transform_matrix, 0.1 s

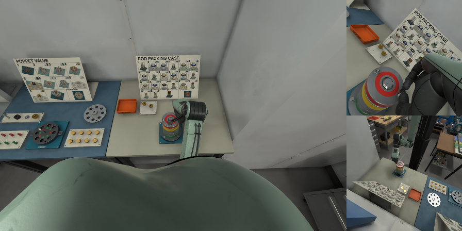R 451 254 187, 0 0 -100, 63 78 0, 1, tips 22 41 129, 24 69 131, 8 54 76, -14 51 68. Base. Head 34 58. Camera 87 39 878, 44 30 -85, 56 -83 0
matrix: -0.777 0.629 -0.002 0.451 0.629 0.777 0.000 0.254 0.002 -0.001 -1.000 0.187; gripper: 0.001; thumb: 0.022 0.041 0.129; index: 0.024 0.069 0.131; middle: 0.008 0.054 0.076; ring: -0.014 0.051 0.068
base: 0.000 0.000 0.000
head: 0.598 1.010

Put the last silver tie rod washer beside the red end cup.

matrix: -0.777 0.629 -0.002 0.453 0.629 0.777 0.000 0.253 0.001 -0.001 -1.000 0.185; gripper: 0.000; thumb: 0.023 0.049 0.126; index: 0.026 0.062 0.127; middle: 0.008 0.054 0.075; ring: -0.014 0.052 0.068
head: 0.596 1.010
